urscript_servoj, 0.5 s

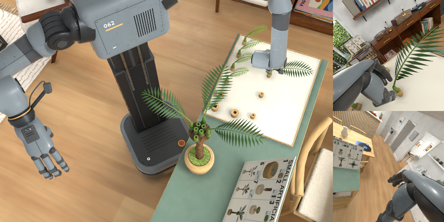R joints -8 73 41 120 -101 92 -163, 423 -361 556, 0 0 -100, 100 0 0, 96, tips 17 -13 122, 29 106 123, 6 107 125, -18 107 121. L joints 53 80 -121 86 -117 53 -12, 245 566 82, 5 8 -100, 57 -82 -4, 24, tips 17 -28 123, 25 -68 124, 6 -68 124, -13 -40 66. Torso joints 938. Base. Camera 867 -142 1417, -43 12 -89, 42 90 -8
servoj([-0.1311, 1.2700, 0.7236, 2.0979, -1.7664, 1.6110, -2.8534]) # right
rq_move(0) # right
set_thumb([0.017, -0.013, 0.122]) # right
set_index([0.029, 0.106, 0.123]) # right
set_middle([0.006, 0.107, 0.125]) # right
set_ring([-0.018, 0.107, 0.121]) # right
servoj([0.9309, 1.3971, -2.1112, 1.4980, -2.0438, 0.9247, -0.2038]) # left
rq_move(191) # left
set_thumb([0.017, -0.028, 0.123]) # left
set_index([0.025, -0.068, 0.124]) # left
set_middle([0.006, -0.068, 0.124]) # left
set_ring([-0.013, -0.040, 0.066]) # left
set_torso([0.938])
set_base([0.000, 0.000, 0.0000])

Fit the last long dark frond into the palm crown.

servoj([-0.1299, 1.2715, 0.7210, 2.0971, -1.7666, 1.6099, -2.8525]) # right
servoj([0.8791, 1.3221, -2.0948, 1.3955, -2.0163, 0.8886, -0.2169]) # left
rq_move(183) # left
set_thumb([0.017, -0.025, 0.123]) # left
set_index([0.026, -0.068, 0.124]) # left
set_middle([0.006, -0.069, 0.125]) # left
set_ring([-0.013, -0.040, 0.067]) # left
set_base([0.000, 0.000, 0.0005])
